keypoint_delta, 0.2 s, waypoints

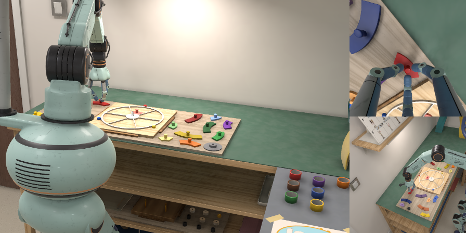R -329 694 2004, 0 100 0, 100 0 0, 21, tips 0 -18 147, 16 9 146, -16 9 146. Base. Camera 734, 1 36 93, 100 -2 0

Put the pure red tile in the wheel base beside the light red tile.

R500508500496500500505500500t500499499i500500500m500499500
